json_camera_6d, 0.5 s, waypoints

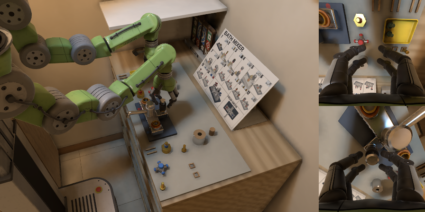R 22 -21 1128, 0 69 72, -94 -25 24, 40, tips 18 -28 146, 18 28 147, -18 25 146, -18 -25 146. L -36 -177 1241, 0 69 72, -32 -68 66, 27, tips 19 22 146, 18 -22 147, -18 -21 146, -18 21 146. Base. Camera 896, 0 -69 -72
{"right": {"position": [0.022, -0.021, 1.128], "rotation": [-0.348, 0.676, -0.649, -0.937, -0.251, 0.242], "gripper": 0.040, "thumb": [0.018, -0.028, 0.146], "index": [0.018, 0.028, 0.147], "middle": [-0.018, 0.025, 0.146], "ring": [-0.018, -0.025, 0.146]}, "left": {"position": [-0.036, -0.177, 1.241], "rotation": [-0.946, 0.234, -0.225, -0.324, -0.681, 0.657], "gripper": 0.027, "thumb": [0.019, 0.022, 0.146], "index": [0.018, -0.022, 0.147], "middle": [-0.018, -0.021, 0.146], "ring": [-0.018, 0.021, 0.146]}, "base": [0.000, 0.000, 0.000]}

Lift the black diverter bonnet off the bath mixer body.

{"right": {"position": [0.033, -0.013, 1.120], "rotation": [-0.972, 0.169, -0.165, -0.237, -0.699, 0.674], "gripper": 0.039, "thumb": [0.018, -0.028, 0.146], "index": [0.018, 0.027, 0.147], "middle": [-0.018, 0.027, 0.146], "ring": [-0.018, -0.027, 0.147]}, "left": {"position": [-0.036, -0.177, 1.241], "rotation": [-0.946, 0.233, -0.225, -0.324, -0.681, 0.656], "gripper": 0.027, "thumb": [0.019, 0.022, 0.146], "index": [0.018, -0.022, 0.147], "middle": [-0.018, -0.020, 0.147], "ring": [-0.018, 0.021, 0.147]}, "base": [0.000, 0.000, 0.000]}
